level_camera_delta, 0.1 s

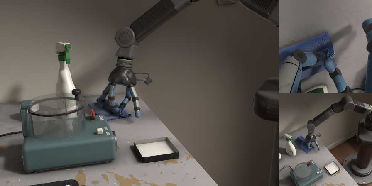R -82 390 1098, -16 97 -20, -61 -26 -75, 2, tips 0 -11 144, 89 0 145, -1 7 143, -89 0 145. Camera 1145, 0 29 96, 100 1 0

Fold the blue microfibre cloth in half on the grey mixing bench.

R502496502500500500498t500509495i501500500m500491495r499500500
